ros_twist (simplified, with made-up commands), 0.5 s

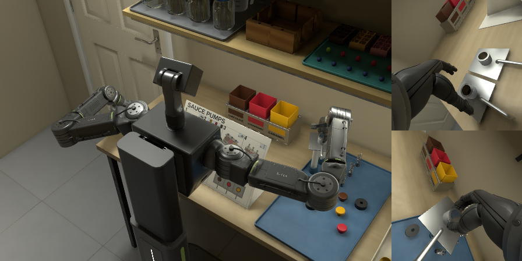R 463 -364 238, 0 0 -100, 81 59 0, 28, tips 13 18 104, 20 58 105, 5 59 105, -9 35 47, -18 35 43. L 253 471 79, 1 0 -100, -87 49 -1, 81, tips 13 11 103, 20 -89 104, 5 -90 105, -9 -34 56, -18 -33 50. Base. Camera -767 -805 1391, 56 50 -66, 62 -78 -6

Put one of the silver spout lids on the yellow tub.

right_twist: {linear: {x: 0.155, y: 0.119, z: -0.027}, angular: {x: 0.01, y: -0.01, z: 0.07}}
right_gripper: {position: 0.013}
right_thumb: {thumb_x: 0.000, thumb_y: 0.000, thumb_z: 0.000}
right_index: {index_x: 0.000, index_y: 0.000, index_z: 0.000}
right_middle: {middle_x: 0.000, middle_y: 0.000, middle_z: 0.000}
right_ring: {ring_x: 0.000, ring_y: 0.000, ring_z: 0.000}
right_little: {little_x: 0.000, little_y: 0.000, little_z: 0.000}
left_twist: {linear: {x: 0.002, y: 0.000, z: -0.001}, angular: {x: 0.00, y: 0.00, z: 0.00}}
left_gripper: {position: 0.081}
left_thumb: {thumb_x: 0.000, thumb_y: 0.000, thumb_z: 0.000}
left_index: {index_x: 0.000, index_y: 0.000, index_z: 0.000}
left_middle: {middle_x: 0.000, middle_y: 0.000, middle_z: 0.000}
left_ring: {ring_x: 0.000, ring_y: 0.000, ring_z: 0.000}
left_little: {little_x: 0.000, little_y: 0.000, little_z: 0.000}
cmd_vel: {linear: {x: 0.000, y: 0.000}, angular: {z: 0.000}}
